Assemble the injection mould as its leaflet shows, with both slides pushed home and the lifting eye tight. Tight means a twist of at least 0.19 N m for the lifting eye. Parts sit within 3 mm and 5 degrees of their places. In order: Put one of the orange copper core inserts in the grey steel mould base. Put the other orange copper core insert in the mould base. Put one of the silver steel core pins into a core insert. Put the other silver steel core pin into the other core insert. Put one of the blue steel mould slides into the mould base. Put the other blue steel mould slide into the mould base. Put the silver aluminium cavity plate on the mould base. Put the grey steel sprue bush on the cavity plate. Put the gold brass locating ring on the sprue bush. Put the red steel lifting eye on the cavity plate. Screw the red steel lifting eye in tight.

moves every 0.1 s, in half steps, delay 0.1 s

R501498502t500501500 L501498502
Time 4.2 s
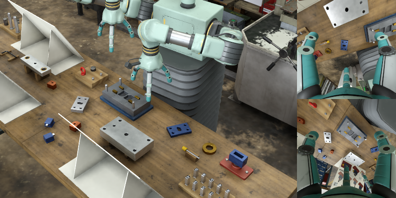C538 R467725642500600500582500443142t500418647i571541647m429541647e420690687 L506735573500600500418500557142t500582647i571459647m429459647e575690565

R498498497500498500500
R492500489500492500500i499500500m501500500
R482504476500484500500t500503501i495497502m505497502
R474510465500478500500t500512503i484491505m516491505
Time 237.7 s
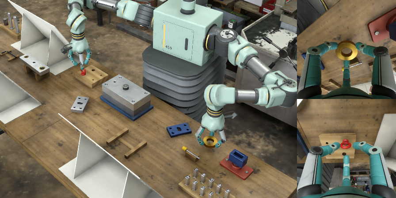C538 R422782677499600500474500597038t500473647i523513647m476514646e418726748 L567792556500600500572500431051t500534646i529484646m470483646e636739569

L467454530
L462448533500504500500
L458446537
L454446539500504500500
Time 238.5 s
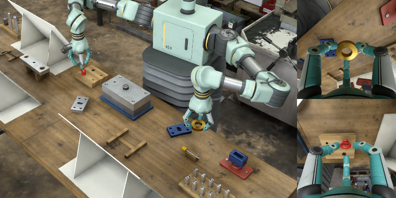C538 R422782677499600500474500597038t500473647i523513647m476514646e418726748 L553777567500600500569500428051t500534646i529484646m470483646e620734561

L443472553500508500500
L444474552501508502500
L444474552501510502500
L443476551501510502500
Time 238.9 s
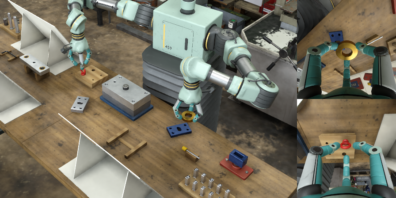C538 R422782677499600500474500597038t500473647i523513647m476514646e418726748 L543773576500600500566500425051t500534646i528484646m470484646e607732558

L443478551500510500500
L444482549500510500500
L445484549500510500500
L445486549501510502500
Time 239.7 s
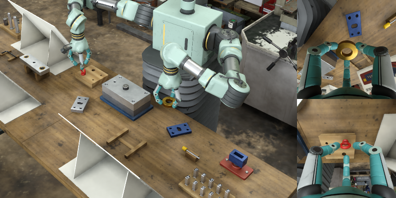C538 R422782677499600500474500597038t500473647i523513647m476514646e418726748 L524768592500600500557500418051t500534646i528484646m470484646e579729557

L440488550500512500500
L440488550500510500500
L440490550500510503500
L441492552500510503500
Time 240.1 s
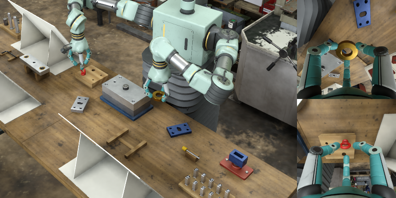C538 R422782677499600500474500597038t500473647i523513647m476514646e418726748 L513767601500600500551500414051t500534646i528484646m470484646e564728560

L440494550500510503500
L442496549500510500500
L442496549500510500500
L445498549500510500500i492505498m511507496
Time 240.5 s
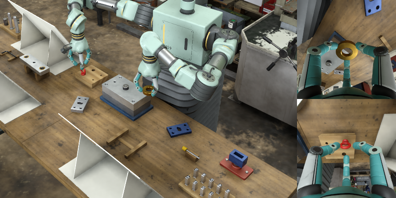C538 R422782677499600500474500597038t500473647i523513647m476514646e418726748 L503766609500600500546500411051t500534646i528484646m470484646e552727565

L445498549501510502500
L446500551501510502500
L444500552501510502500
L445504554498510501500e434504545
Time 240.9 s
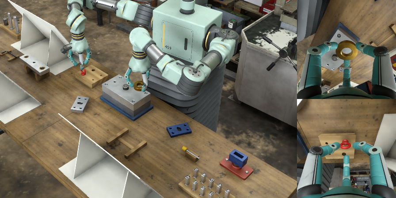C538 R422782677499600500474500597038t500473647i523513647m476514646e418726748 L493767617500600501541500409051t500534646i529484646m470484646e541726572

Re500494497 L445506554498510501500
L449510551500508500500
L452514543501506502500
L464522535
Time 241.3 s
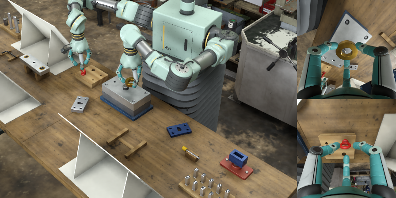C538 R422782677499600500474500597038t500473647i523513647m476514646e418725748 L483768626500600500536500407051t500534646i529484646m470484646e531727579

L478528524
L488524514
L496516508
hold
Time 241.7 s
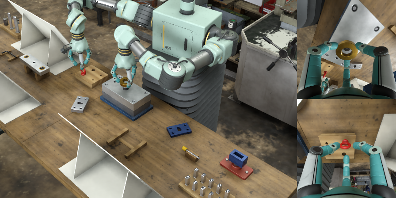C538 R422782677499600500474500597038t500473647i523513647m476514646e418725747 L479773630500600501535501406051t500534646i529484646m470484646e527730582

hold
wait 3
L504496499
hold
hold
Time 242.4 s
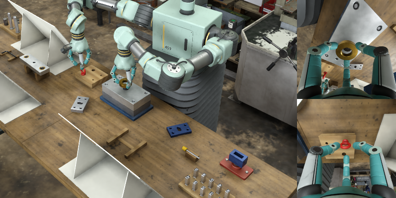C538 R422782677499600500474500597038t500473647i523513647m476514646e418725748 L479774630500600501535501406051t500534646i529484646m470484646e527731582

hold
L504498499
L506498498499500498500
L506500498
L505500496i493506498m511508496
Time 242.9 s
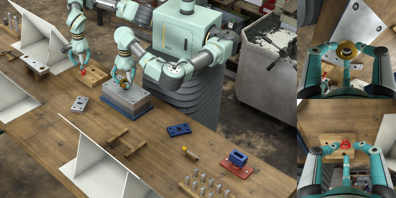C538 R422782677499600500474500597038t500473647i523513647m476514646e418725748 L479774630500600500535500406051t500534646i529484646m470484646e528731582

L503500498
L505500496498500501500
L504500499
hold
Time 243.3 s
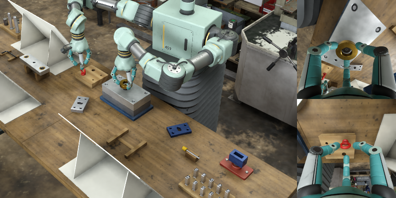C538 R422782677499600500474500597038t500473647i523513647m476514646e418725748 L479775629500600500535500406051t500534646i529484646m470484646e528731581

hold
L503496500
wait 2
L503496500
L502496503
L502498503t499491497i492504497
L502500503
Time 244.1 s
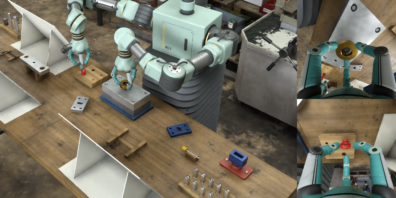C538 R422782677499600500474500597038t500473647i523513647m476514646e418725748 L479775629500600499535499406051t500534646i529484646m470484646e528731581

L503502500
L503504500
L503504500
L504504502
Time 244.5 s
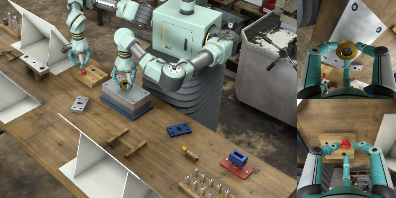C538 R422782677499600500474500597038t500473647i523513647m476514646e418725748 L479776629500600499535500406051t500534646i529484646m470484646e528732581

hold
hold
hold
hold
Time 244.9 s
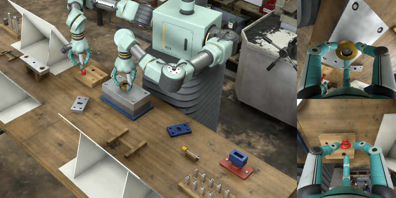C538 R422782677499600500474500597038t500473647i523513647m476514646e418725747 L479777630500600499535500406051t500534646i529484646m470484646e528732581

L504496499
L504498499
hold
L503502500
L503502500
L503504500
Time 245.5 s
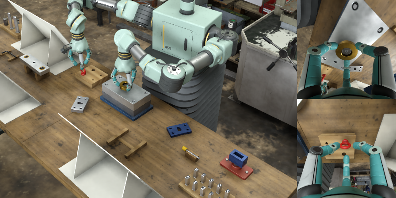C538 R422782677499600500474500597038t500473647i523513647m476514646e418725747 L479777630500600500535500406051t500533645i529484646m470483646e528733581

L504504499
L504504499
L506504501
L504504502
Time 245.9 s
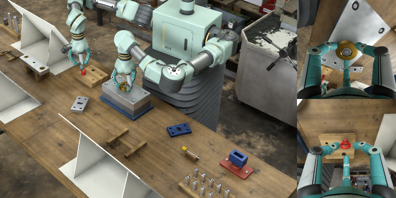C538 R422782677499600500474500597038t500473647i523513647m476514646e418725747 L479779630500600499535500406051t500533645i529483646m470483646e528733581

L506504501
hold
L506500501t499491498i494506498m512509496
hold
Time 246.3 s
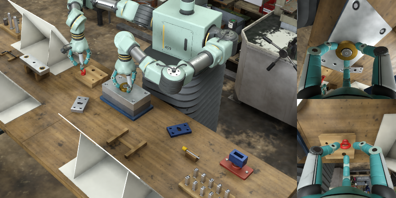C538 R422782677499600500474500597038t500473647i523513647m476514646e418725747 L479780630500600499535500406051t500533645i529483646m470483646e528734581

hold
L504500499t500495499i497503499m506504498
Lt500500499i500499500m501500500
Lt500501500i501499500m499499500
Lt500503500i502499500m498499500
Lt500504500i504499500m497499500
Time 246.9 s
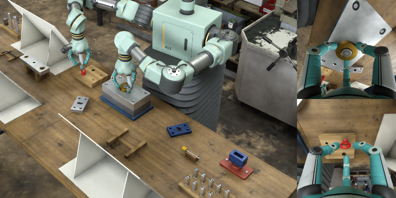C538 R422782677499600500474500597038t500473647i523513647m476514646e418725747 L479780629500600499535500406054t500535646i529482646m468482646e528734581

L503498500t500508500i509496500m493496500
L503494500t500508501i511494501m491495501
L503488500t500507501i511493501m490494501
L504478502i508495501m492495501
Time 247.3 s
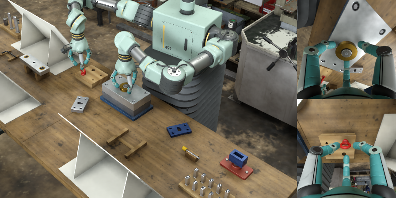C538 R422782677499600500474500597038t500473647i523513647m476514646e418725747 L479779629500600500535500406071t500543646i538478646m462478646e528734581

L506468501i501499500m499499500
L509458498i498501500m502501500
L512452493i497502500
L518456484m502501500
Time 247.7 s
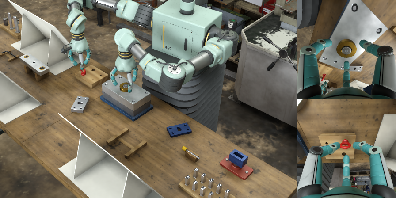C538 R422782677499600500474500597038t500473647i523513647m476514646e418725747 L480774629500600499535499406078t500546647i541476647m458476647e528730581

L525460476
L533468470
L538474467
L539478466
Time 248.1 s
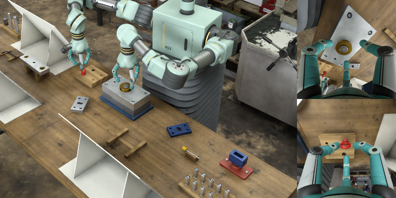C538 R422782677499600500474500597038t500473647i523513647m476514646e418725747 L484768625500600499535500406076t500546647i540477647m460477647e533725577

L541482464e538500471
L541486464
L541490464
L539494466
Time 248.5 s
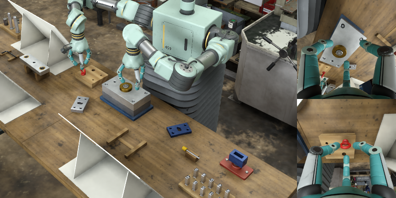C538 R422782677499600500474500597038t500473647i523513647m476514646e418725748 L490766619500600500535500406076t500546647i540477647m460477647e540725572

L539494466
L539494466
L539494466
L539494466
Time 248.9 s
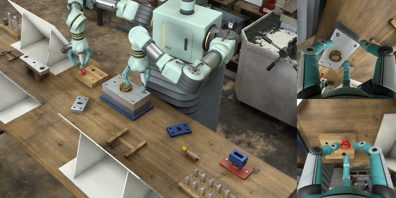C538 R422782677499600500474500597038t500473647i523513647m476514646e418725748 L496765613500600500535500406076t500546647i540477647m460477647e547725568

L539494466
L541496464
L541496464
L536498465
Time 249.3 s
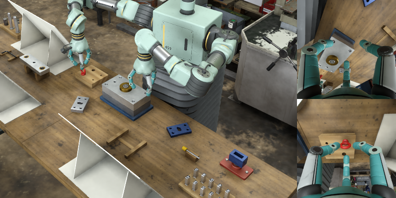C538 R422782677499600500474500597038t500473647i523513647m476514646e418725748 L502765607500600499535500406076t500546647i540477647m460477647e555724564

L531498472
L523498478
L518496484
hold
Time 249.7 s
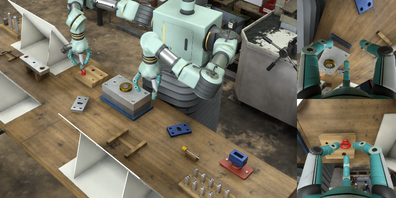C538 R422782677499600500474500597038t500473647i523513647m476514646e418725748 L507765602500600500535500406076t500546647i540477647m460477647e561724562

L508496497
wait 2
R503498500
R504500499
R504504499
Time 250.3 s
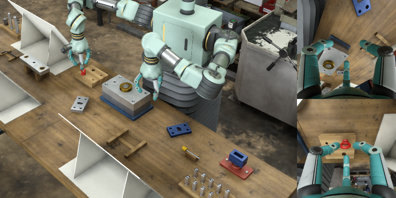C538 R422782677499600500474500597038t500473647i523513647m476514646e418725748 L507764601500600499535499406076t500546647i540477647m460477647e562724562

R503508498
R503510498
R503510498
R504512499499498498500
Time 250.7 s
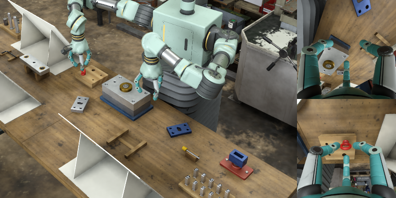C538 R422784677499600500474500597038t500473647i523513647m476514646e418725747 L507764601500600499535499406076t500546647i540477647m460477647e562724562

R504512499
R504512499
R504510499
hold
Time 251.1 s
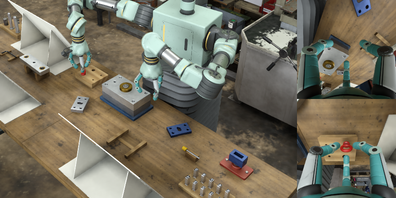C538 R422786677500600500473500596038t500473647i523513647m476514646e418726747 L507764601500600499535499406076t500546647i540477647m460477647e562724562

R503504500
R503500500
hold
hold
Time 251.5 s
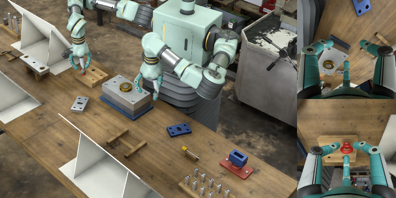C538 R422788676500600500473500596038t500473647i523513647m476514646e418726747 L507764601500600499535499406076t500546647i540477647m460477647e562724562

hold
hold
R504496499
R506496498
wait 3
